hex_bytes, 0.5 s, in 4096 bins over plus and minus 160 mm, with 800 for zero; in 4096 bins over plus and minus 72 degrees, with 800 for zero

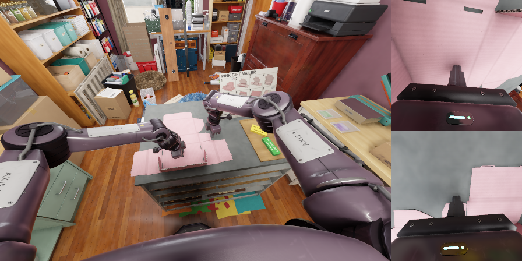R 102 636 511, 2 100 -2, 24 -2 -97, 0. L -79 631 399, 20 92 33, -21 -29 94, 0. Base. Head -9 49. Camera 648, 0 75 66, 100 0 0

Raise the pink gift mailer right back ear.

7ED8287E09C480589BFFE7F97FF801800800800FFF8027FF800800800
